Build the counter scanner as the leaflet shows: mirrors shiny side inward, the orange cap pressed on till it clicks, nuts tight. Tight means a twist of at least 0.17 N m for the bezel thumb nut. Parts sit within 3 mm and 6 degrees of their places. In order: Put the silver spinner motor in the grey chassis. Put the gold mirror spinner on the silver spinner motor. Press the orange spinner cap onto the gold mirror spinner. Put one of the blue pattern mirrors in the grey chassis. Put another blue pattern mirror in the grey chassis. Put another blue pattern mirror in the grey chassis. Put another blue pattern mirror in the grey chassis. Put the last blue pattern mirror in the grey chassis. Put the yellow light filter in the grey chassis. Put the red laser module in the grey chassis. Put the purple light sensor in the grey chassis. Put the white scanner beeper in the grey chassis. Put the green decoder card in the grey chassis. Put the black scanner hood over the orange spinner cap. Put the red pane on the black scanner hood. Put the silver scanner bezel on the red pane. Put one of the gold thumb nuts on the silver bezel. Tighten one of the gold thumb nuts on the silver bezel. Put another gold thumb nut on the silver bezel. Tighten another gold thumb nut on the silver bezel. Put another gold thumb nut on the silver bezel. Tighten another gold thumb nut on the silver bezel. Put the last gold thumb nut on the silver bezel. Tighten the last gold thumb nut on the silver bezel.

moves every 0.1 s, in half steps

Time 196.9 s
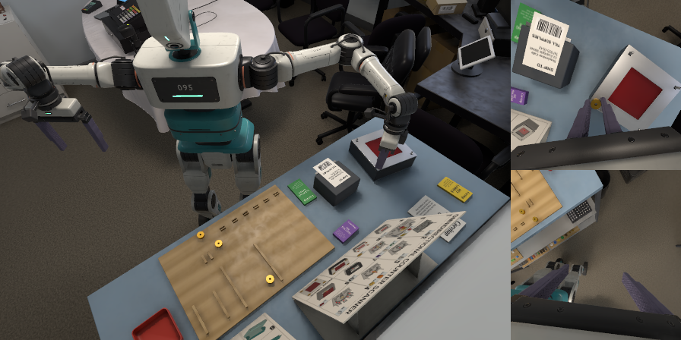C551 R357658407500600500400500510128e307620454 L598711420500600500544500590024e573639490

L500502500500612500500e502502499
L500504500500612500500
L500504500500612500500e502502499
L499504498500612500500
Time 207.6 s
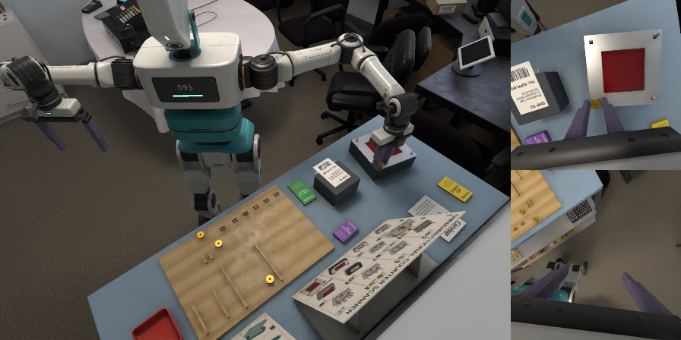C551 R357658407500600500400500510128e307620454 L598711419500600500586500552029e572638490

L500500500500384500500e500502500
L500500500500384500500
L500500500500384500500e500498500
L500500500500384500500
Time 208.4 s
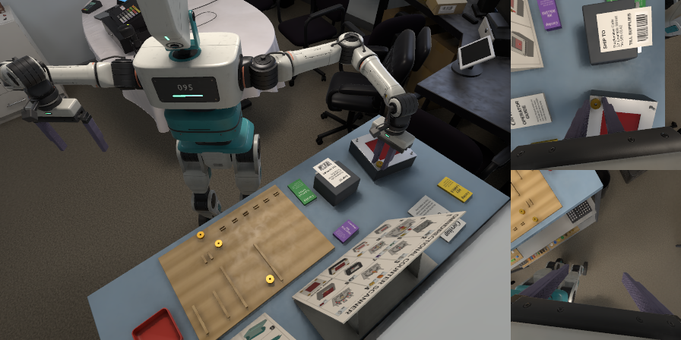C551 R357658407500600500400500510128e307620454 L598711420500600500433500575029e573638490

L500500500500384500500
L500500500500392500500
L500500500500434500500
L500500500500478500500
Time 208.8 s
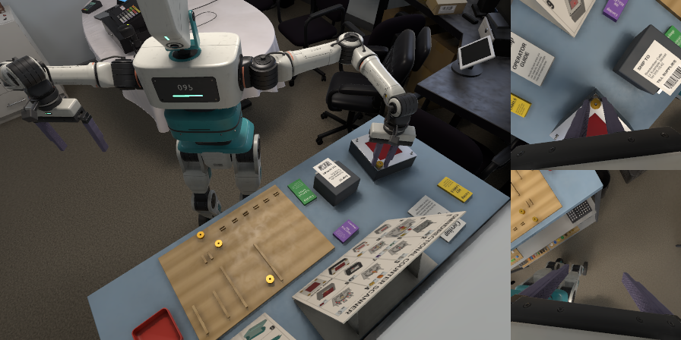C551 R357658407500600500400500510128e307620454 L598711419500600500402500522029e572638490

L500500500500496500500
hold
hold
L500500500500502500485
hold
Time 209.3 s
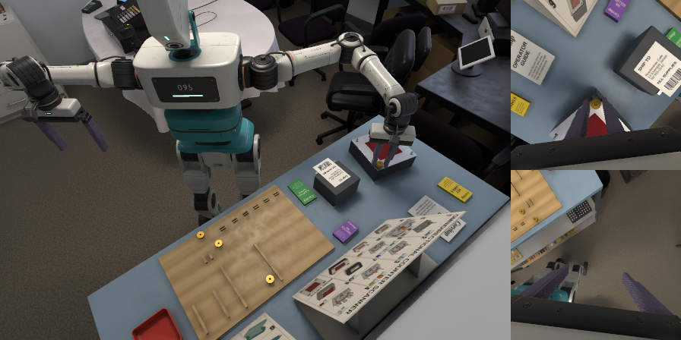C551 R357658407500600500400500510128e307620454 L598711419500600500402500521029e572637490

hold
hold
L500500500500504500500
L500500500500524500500e500504500
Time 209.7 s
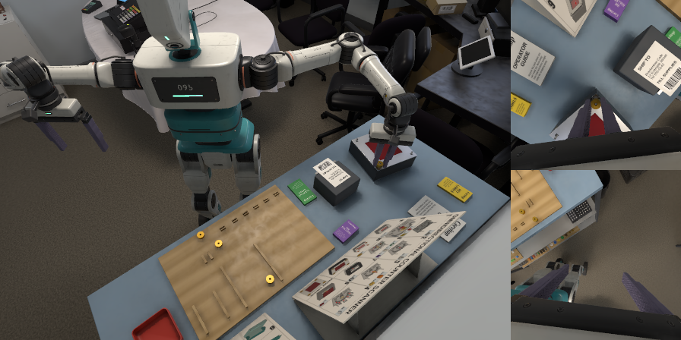C551 R357658407500600500400500510128e307620454 L598711419500600500402500522022e572637490

L500500500500550500500
L500500500500580500490e501506502
L500500500500604500500
L500500500500614500500
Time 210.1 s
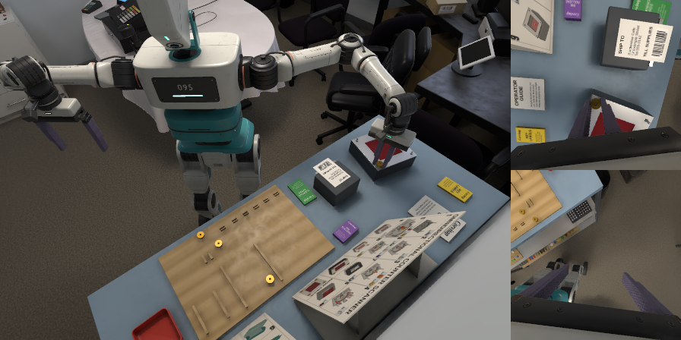C551 R357658407500600500400500510128e307620454 L598711419500600500430500571022e572638490

L500500500500616500500e501504502
L500500500500616500500
L500500500500616500500
L500500500500616500500e500498500
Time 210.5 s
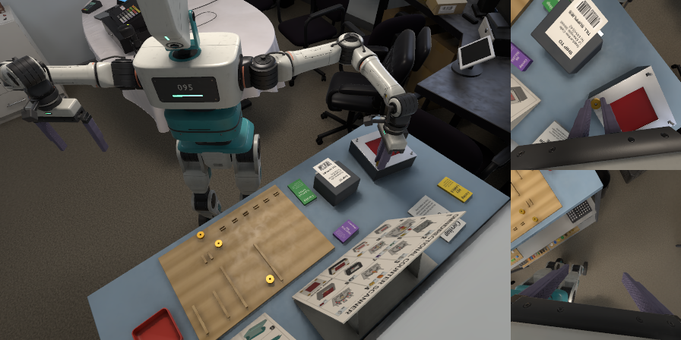C551 R357658407500600500400500510128e307620454 L598711419500600500510500599022e572638490

L500500500500616500500
L500500500500616500500e501506502
L500500500500616500500
L500500500500616500500
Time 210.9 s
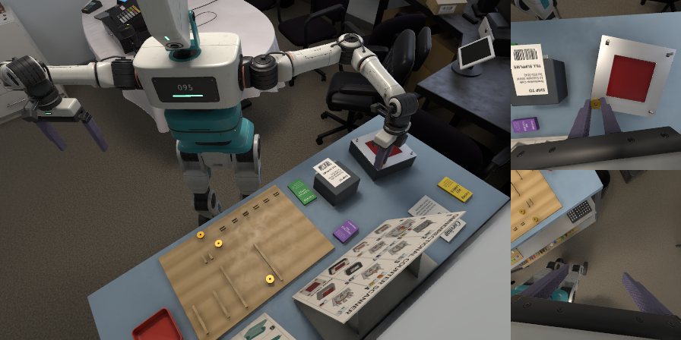C551 R357658407500600500400500510128e307620454 L598712419500600500583500556022e572638490

L500500500500616500500e501504502
L500500500500616500500
L500500500500616500500
L500500500500616500500e501502502
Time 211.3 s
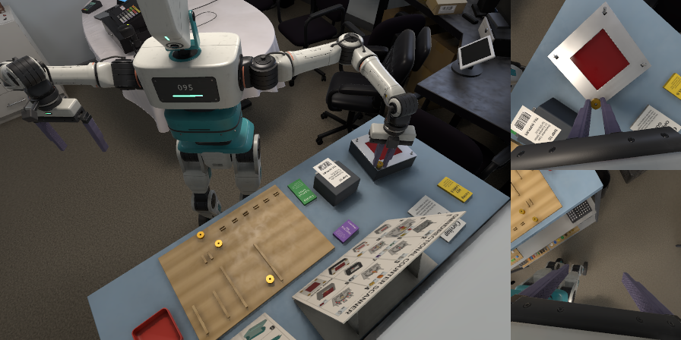C551 R357658407500600500400500510128e307620454 L598712419500600500596500471022e572638490

L500500500500616500500
L500502500500616500500
L500502500500616500500e500498500
L500502500500616500500
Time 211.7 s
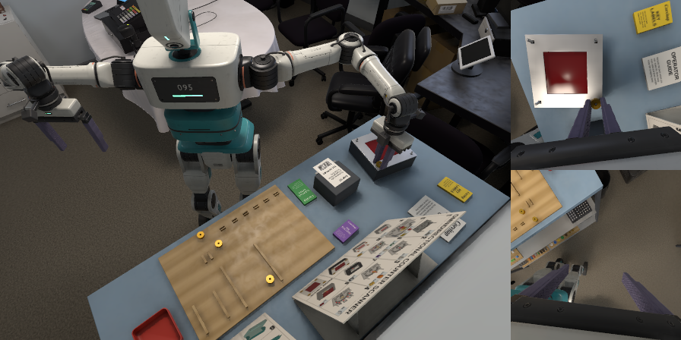C551 R357658407500600500400500510128e307620454 L598712419500600500539500408022e573638490

L500502500500616500500e502508499
L500502500500616500500
L500502500500616500500
L500502500500616500500e501502502
